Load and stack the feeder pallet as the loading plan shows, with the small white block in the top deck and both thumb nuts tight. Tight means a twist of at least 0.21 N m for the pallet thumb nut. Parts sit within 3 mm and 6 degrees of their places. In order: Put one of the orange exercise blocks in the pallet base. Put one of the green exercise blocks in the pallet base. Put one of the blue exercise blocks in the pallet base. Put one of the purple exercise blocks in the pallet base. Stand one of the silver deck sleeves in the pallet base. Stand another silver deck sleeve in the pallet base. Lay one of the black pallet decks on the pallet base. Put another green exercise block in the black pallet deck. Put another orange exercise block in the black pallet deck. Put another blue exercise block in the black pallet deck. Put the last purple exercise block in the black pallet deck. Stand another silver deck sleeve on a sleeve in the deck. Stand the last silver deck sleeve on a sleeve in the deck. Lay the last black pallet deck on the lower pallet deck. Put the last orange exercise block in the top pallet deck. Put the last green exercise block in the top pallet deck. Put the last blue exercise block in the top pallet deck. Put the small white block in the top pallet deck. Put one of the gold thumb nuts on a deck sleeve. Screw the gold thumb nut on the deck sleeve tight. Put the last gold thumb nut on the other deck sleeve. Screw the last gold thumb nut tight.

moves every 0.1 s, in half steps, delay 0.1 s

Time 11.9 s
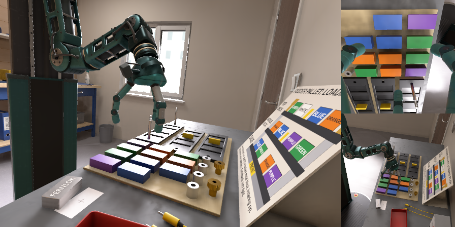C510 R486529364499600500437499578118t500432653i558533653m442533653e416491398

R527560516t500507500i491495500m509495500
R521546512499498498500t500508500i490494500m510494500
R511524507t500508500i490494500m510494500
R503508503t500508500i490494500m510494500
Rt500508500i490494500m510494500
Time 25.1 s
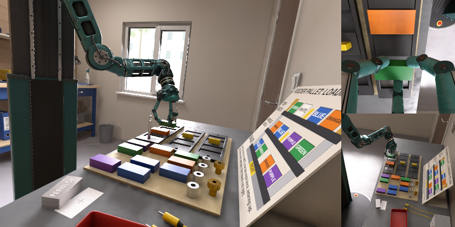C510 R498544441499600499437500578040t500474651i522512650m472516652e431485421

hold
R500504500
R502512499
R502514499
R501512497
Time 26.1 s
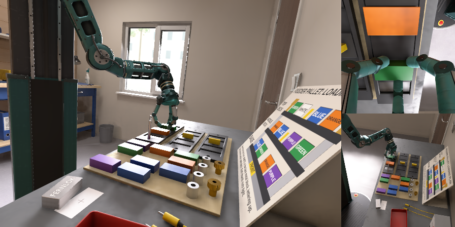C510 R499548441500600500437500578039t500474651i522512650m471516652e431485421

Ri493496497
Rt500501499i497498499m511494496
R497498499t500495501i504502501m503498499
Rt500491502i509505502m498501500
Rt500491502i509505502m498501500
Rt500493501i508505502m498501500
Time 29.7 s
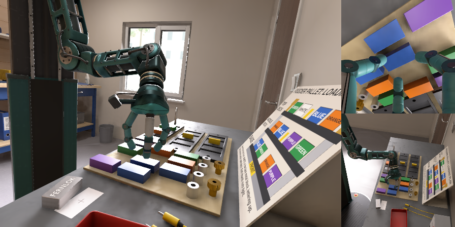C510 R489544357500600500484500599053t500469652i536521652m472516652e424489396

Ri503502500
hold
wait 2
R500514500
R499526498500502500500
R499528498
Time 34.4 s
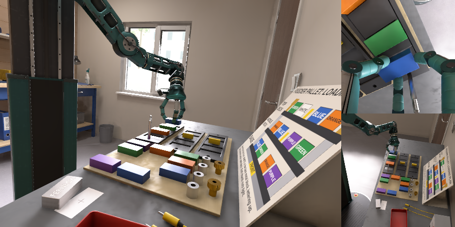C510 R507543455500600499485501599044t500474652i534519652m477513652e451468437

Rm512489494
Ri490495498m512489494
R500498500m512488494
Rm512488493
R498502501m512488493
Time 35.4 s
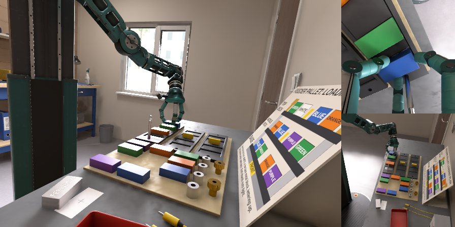C510 R506547455500600500485500599044t500474652i534519652m477513652e452467438

R500508500i491495497m512488493
Rm512488493
Rt499511496m512488494
Rt499511496i491495498m512488494
Rt499511496m511488494
Rt500495499i505503500m496502500
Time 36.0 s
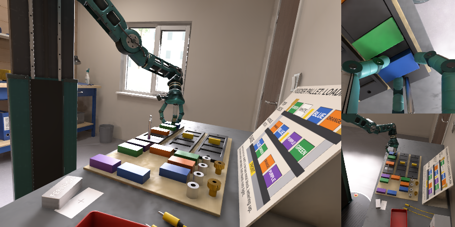C510 R506548456500600500485500599044t500474652i534519652m477513652e453466439

Rt500496498i506503500m497502499
hold
Rt500495500i506503500m497502500
Rt500497501i503502500m499501500
Rt500499502i501501500m499500501
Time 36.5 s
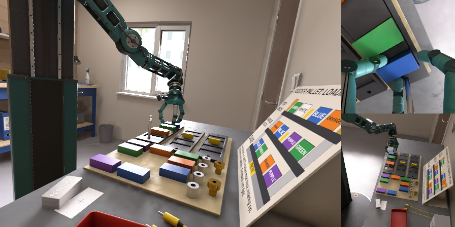C510 R506548455500600500485500599056t500469651i540523652m473515651e453466439

hold
Ri499500501
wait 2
R500484500t500498500i498499500m499501500
R499468496i493496500
R489464474500496500500i489494500
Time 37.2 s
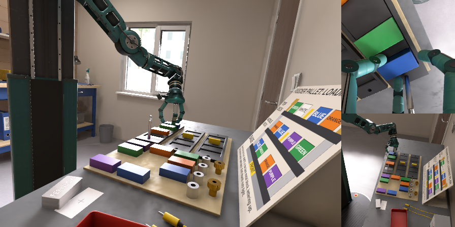C510 R506546456500600500485500599056t500468653i540523653m473516652e452467438

R473466448500492500500t500500499i496498500
R454470429500490500500t500504499i498499499m505497499
R436474421500486500500t500499500i498499500m499500500
R429480419500484500500t500501500i497498499m501499500
R424484419498482501500t500498501i496498500m497501501
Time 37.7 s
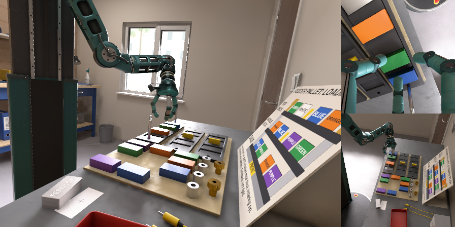C510 R495538440501600500475500597050t500468652i532519652m474515652e436482425

R426488418499480503500
R429492413499480503500
R436500410498480501500
R444506407500480500500
R460514406500478500500
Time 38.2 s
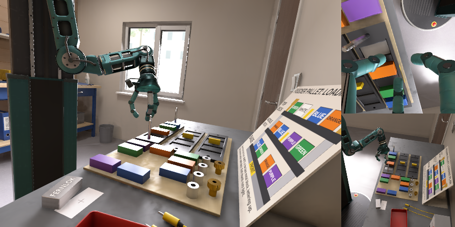C510 R477535416500600500458500591050t500467653i529517652m472516653e412492409

R479522406498478501500
R496528412498478501500
R510530420497478499500
R517528435497480499500
R517522452499486498500
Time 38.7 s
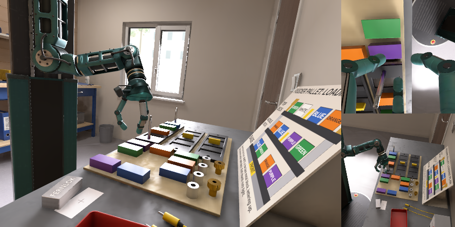C510 R474542393500600500440500580050t500467653i529517652m472516653e398493403

R511512473499492498500
hold
hold
R500500500
Rt500502500i505503501m501499500
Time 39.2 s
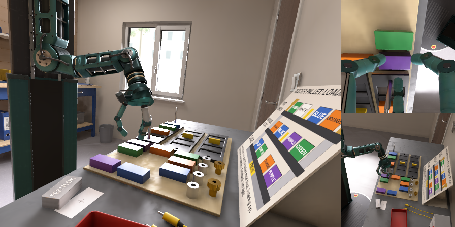C510 R476544388500600500436500577050t500467653i529517652m472516653e399493404

Ri507504502
Ri507504502
Ri507504501
Ri507504501
Ri507504500
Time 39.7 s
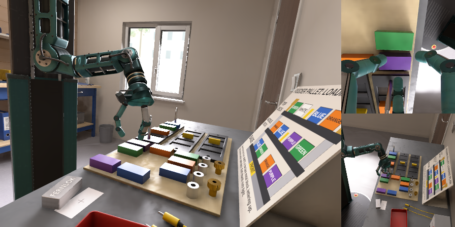C510 R476544388500600500436500577054t500469653i537521654m473516653e399493404

Ri506504500
Ri505503500
Ri505503499
Ri505503499
Ri505503499
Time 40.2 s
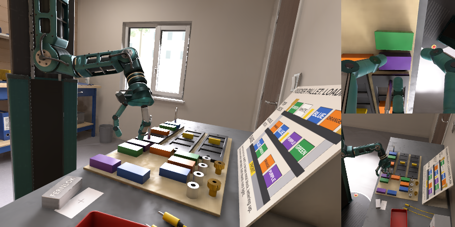C510 R476544388500600500436500577060t500469653i546526654m473516653e399493404

Ri505503499
Ri505503499
hold
R488502491500512500500
R478502480500524500500
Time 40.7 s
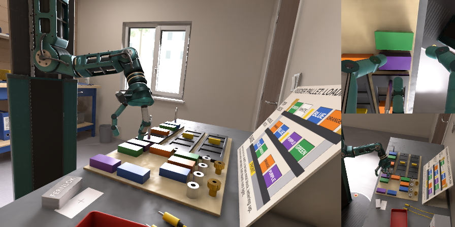C510 R476544387501600500437500578065t500469653i552530653m473516653e399493404

R487502475500532500500
R504502475500536500500
R523504488501538502500
R534504505501538502500
R538502523498538501500
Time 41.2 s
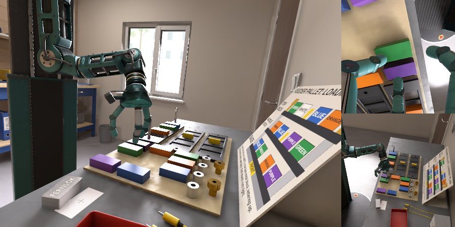C510 R476545383500600501465500594066t500469653i553530653m473516653e403493403

R535502532498534501500
R521512524500522500500
R508522510
R500522500
R499518498
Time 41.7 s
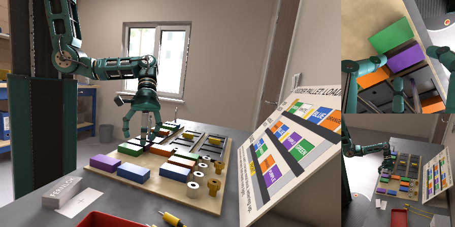C510 R482548388500600500485500599066t500469653i553530653m473516653e413492404

R500514500
R500512500
Rt500499500
hold
Rm497502501
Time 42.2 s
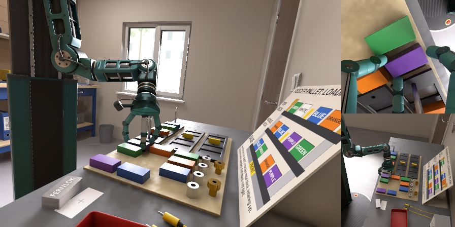C510 R482551388500600500484500599064t500469653i553530653m474515652e413492404

Rm495503502
Rt500503500i498499500m501499501
R501506502t500508500i494496500m506497500
R501508502t500512500i490494500m510495500
Rt500502500i490494500m499500500
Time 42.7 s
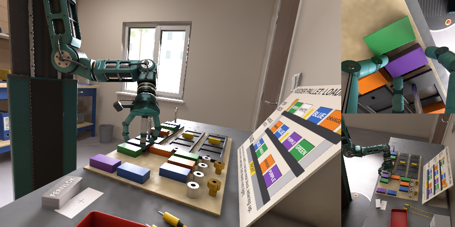C510 R482552388500600500484500599058t500472653i550529653m477513652e413492404

Rt500504498i496498500m504498498
Rt500508496i491495500m510494495
Rt500513494i488493499m515491493
hold
R500500500i488493499m513492494
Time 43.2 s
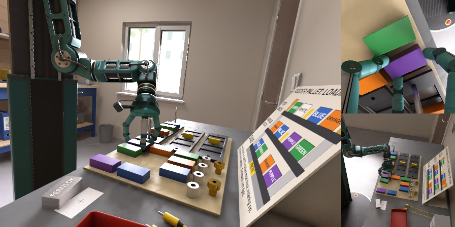C510 R482552388500600500484500599055t500473653i547527653m478513652e413492404

R500482500m513492494
R500456500m513492494
R504430501
R504416501
R508410510m513491494
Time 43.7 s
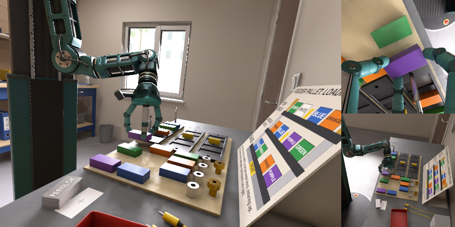C510 R483541388500600500484500599054t500473652i547527653m478513652e414492404

R511412524m513491494
R514424540t500511496m513491494
R519440553m513491494
R521466560m513490494
R525494563m513490494
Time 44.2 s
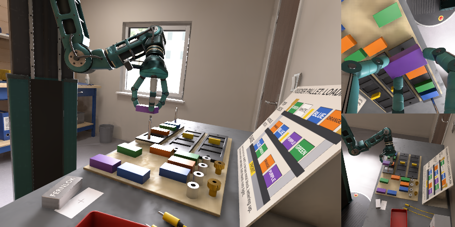C510 R486521397501600500484500599054t500473652i547527653m478513652e422490406

R526526555m513490494
R525552540m513490494
R521574524m513490494
R516588509m513490494
R506578500m513490494
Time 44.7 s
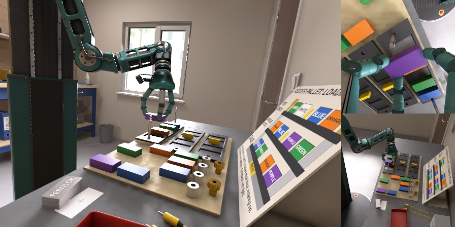C510 R493534409500600500484500599054t500473652i547527653m478513652e427488410

R499558496m512489494
R497532497m512489494
Rm512489494
Rm512489494
Rm512489494
Rm512489494
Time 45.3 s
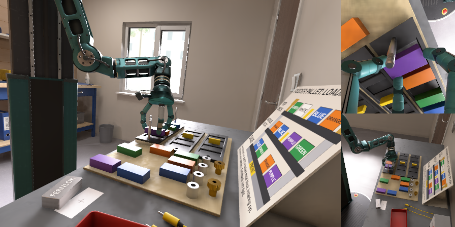C510 R493544408500600500484500599054t500473652i547527653m478513652e426489410

R498504501m512489494
R496510501i489494499m512489494
R496514501m512489494
R498514501i489494499m512488494
R500512500i489494499m512488494
R500510500i489494499m512488494
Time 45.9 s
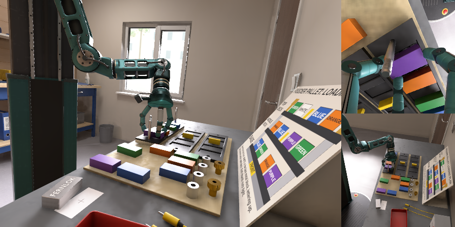C510 R492547409500600500484500599054t500473652i547527653m478513652e425489410

Ri489494499m512488494
Ri489494499m512488494
Ri490495499m512488493
Rt499512496i490495499m512488493
Rt500496500i506504500m498501500
Rt500495499i507504500m496502500
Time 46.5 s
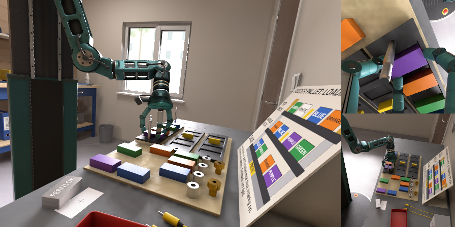C510 R492548409500600500484500599055t500473652i547527652m478513652e425489410

Ri507504500
Rt500496499i506503500m496502500
R500502500t500497500i502501500
Rt500499501
Ri499499500m497502501
Rm498501501
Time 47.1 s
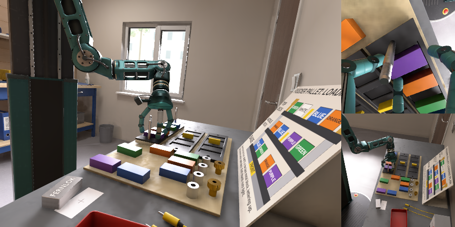C510 R492548408500600500484500599067t500467652i555532653m474515652e425489410

Rm500500501
hold
Rm501500501
Rm500500501
R500500500
R500498500t500501500i498499500m497502500
R500486500i494496500
R502470499500498500500i490494500
R520466495500488500500i490494500
R541470490500478500500i490494500
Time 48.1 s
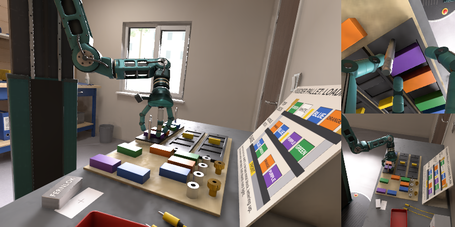C510 R492545409500600500484500599063t500468652i549528653m473516652e425489410

R559480481500470500500i490494500
R570488471500464500500i490494500
R572494457500462500500i489494500
R570498445500462500500i496498500m501499500
R562502436499462498500t500504499i497498499m505497498
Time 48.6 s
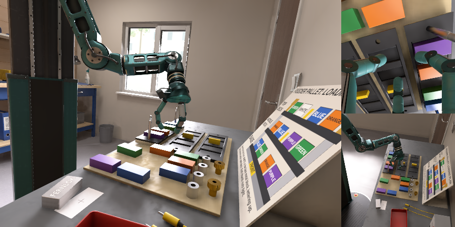C510 R508540402499600500456500590052t500468652i534520653m472516652e435485409

R557502427499462498500t500500501i498499500m501500500
R552504424499462498500t500501500m501500500
R549508423499462498500t500498500i496498500m497502501
R542510426499462498500t500499500
R537508432501462497500
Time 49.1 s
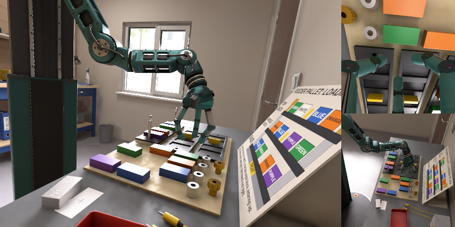C510 R524542383499600500427499569047t500469652i530517653m474515652e446480400

R530506441501462497500
R524506453499466498500
R515504471499480498500
hold
hold
